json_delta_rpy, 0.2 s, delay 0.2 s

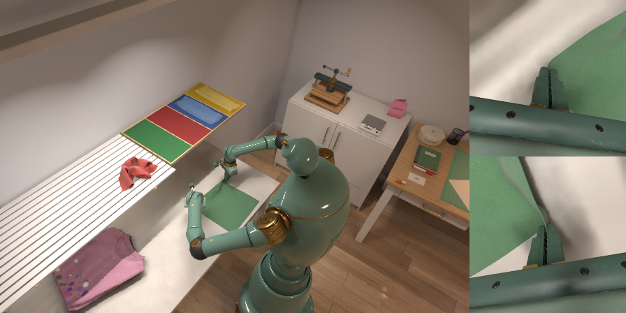R 536 -129 830, 3 8 -100, 94 -34 0, 2. L 555 131 829, 32 -38 -87, -77 -64 0, 1. Base. Camera -166 962 2302, 37 -61 -70, -81 -58 8

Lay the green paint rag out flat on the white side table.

{"right": {"grip": 0.00}, "base": {"forward": 12.6, "left": 0.0, "turn_left": 0.0}}
